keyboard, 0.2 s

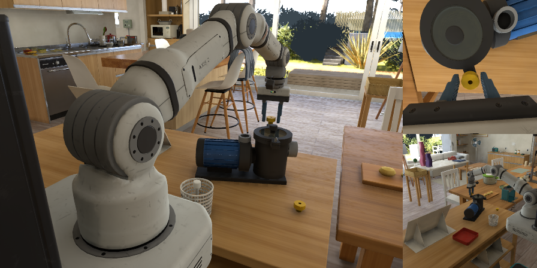R 260 336 1027, 0 100 0, -95 0 32, 42. Base. Camera 528, 0 36 93, 100 -1 0

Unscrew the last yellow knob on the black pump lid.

> x40
